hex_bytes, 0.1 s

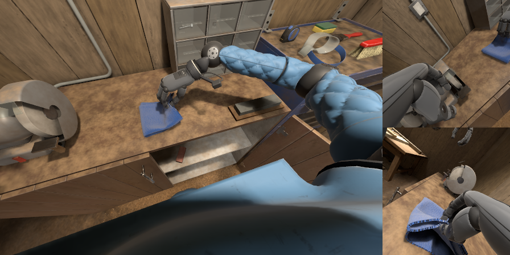R -81 362 336, -30 95 -9, -90 -32 -29, 2, tips 17 41 122, 25 59 124, 6 59 124, -13 56 121. L -411 150 78, 1 100 -7, 16 -7 -98, 34, tips 16 -22 123, 26 -72 125, 6 -72 124, -15 -73 121. Camera 1285, 0 84 53, 100 0 0

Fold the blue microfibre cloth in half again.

7F980C7FC80F80A7F4FFF800800800800800800800800800800800800800800800800800800A4B800800800800800800800800800800800800
